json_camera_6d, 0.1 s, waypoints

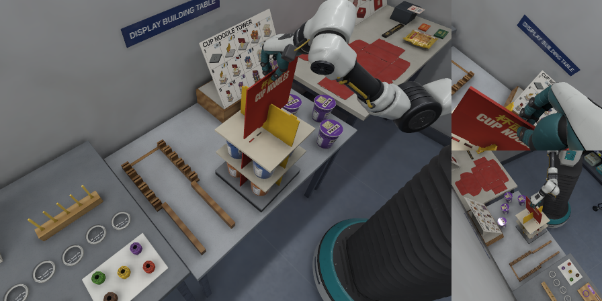R 123 -203 729, -2 52 86, -68 -64 37, 0, tips 15 39 123, 24 52 125, 6 53 125, -10 43 56, -22 42 51. Base. Camera 975, 0 -60 -80
{"arm": {"position": [0.123, -0.203, 0.729], "rotation": [-0.733, 0.573, -0.366, -0.679, -0.636, 0.366], "gripper": 0.000, "thumb": [0.015, 0.039, 0.123], "index": [0.024, 0.052, 0.125], "middle": [0.006, 0.053, 0.125], "ring": [-0.010, 0.043, 0.056], "little": [-0.022, 0.042, 0.051]}, "base": [0.000, 0.000, 0.000]}

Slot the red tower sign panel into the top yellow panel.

{"arm": {"position": [0.123, -0.201, 0.732], "rotation": [-0.734, 0.573, -0.366, -0.679, -0.636, 0.367], "gripper": 0.001, "thumb": [0.017, 0.055, 0.117], "index": [0.022, 0.045, 0.122], "middle": [0.005, 0.046, 0.121], "ring": [-0.010, 0.042, 0.056], "little": [-0.021, 0.040, 0.052]}, "base": [-0.001, 0.000, 0.000]}
